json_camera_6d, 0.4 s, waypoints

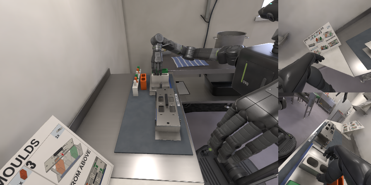R 147 -151 990, 9 84 54, -11 54 -83, 60, tips 15 9 125, 22 84 126, 4 84 125, -13 84 122, -28 87 109. L 199 90 263, 8 84 54, 99 -12 5, 96, tips 15 12 123, 21 -106 124, 4 -106 125, -13 -107 122, -28 -104 102. Base. Camera 534, -8 -84 -54
{"right": {"position": [0.147, -0.151, 0.990], "rotation": [0.990, -0.018, -0.141, -0.109, 0.544, -0.832], "gripper": 0.060, "thumb": [0.015, 0.009, 0.125], "index": [0.022, 0.084, 0.126], "middle": [0.004, 0.084, 0.125], "ring": [-0.013, 0.084, 0.122], "little": [-0.028, 0.087, 0.109]}, "left": {"position": [0.199, 0.090, 0.263], "rotation": [-0.109, -0.527, 0.843, 0.991, -0.124, 0.051], "gripper": 0.096, "thumb": [0.015, 0.012, 0.123], "index": [0.021, -0.106, 0.124], "middle": [0.004, -0.106, 0.125], "ring": [-0.013, -0.107, 0.122], "little": [-0.028, -0.104, 0.102]}, "base": [0.000, 0.000, 0.000]}

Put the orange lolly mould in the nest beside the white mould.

{"right": {"position": [0.137, -0.158, 0.987], "rotation": [0.904, 0.161, -0.397, -0.420, 0.520, -0.744], "gripper": 0.061, "thumb": [0.015, 0.009, 0.125], "index": [0.022, 0.085, 0.126], "middle": [0.004, 0.084, 0.125], "ring": [-0.013, 0.084, 0.122], "little": [-0.028, 0.087, 0.109]}, "left": {"position": [0.200, 0.090, 0.263], "rotation": [-0.109, -0.528, 0.842, 0.991, -0.123, 0.051], "gripper": 0.096, "thumb": [0.015, 0.012, 0.123], "index": [0.021, -0.106, 0.124], "middle": [0.004, -0.106, 0.125], "ring": [-0.013, -0.107, 0.122], "little": [-0.028, -0.104, 0.102]}, "base": [0.000, 0.000, 0.000]}
